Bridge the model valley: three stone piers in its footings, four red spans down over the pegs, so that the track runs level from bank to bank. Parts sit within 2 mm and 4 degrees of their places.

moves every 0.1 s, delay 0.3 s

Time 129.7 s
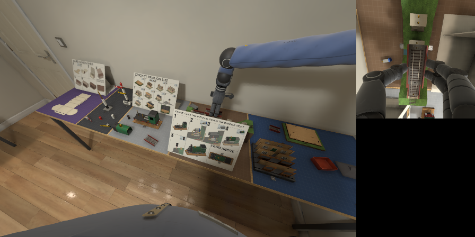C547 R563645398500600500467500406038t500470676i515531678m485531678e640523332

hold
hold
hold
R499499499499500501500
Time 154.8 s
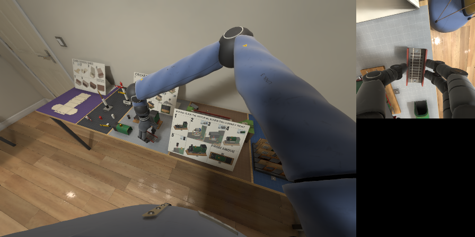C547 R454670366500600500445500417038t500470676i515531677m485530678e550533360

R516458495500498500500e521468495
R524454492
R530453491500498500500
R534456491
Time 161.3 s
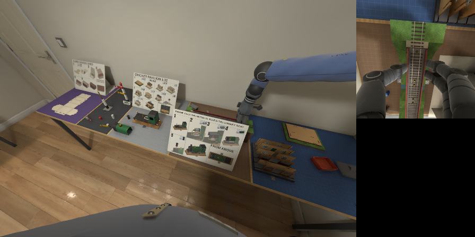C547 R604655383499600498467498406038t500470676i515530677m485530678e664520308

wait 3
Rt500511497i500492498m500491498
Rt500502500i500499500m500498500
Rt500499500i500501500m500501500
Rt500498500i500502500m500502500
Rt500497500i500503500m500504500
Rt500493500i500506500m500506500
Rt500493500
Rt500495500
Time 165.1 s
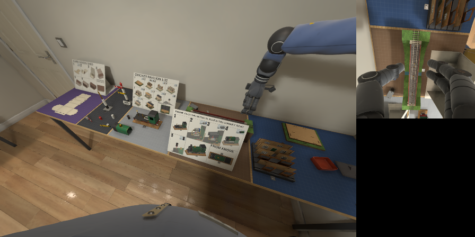C547 R604623383498600497467497406055t500460677i515538678m485538678e664504300

done
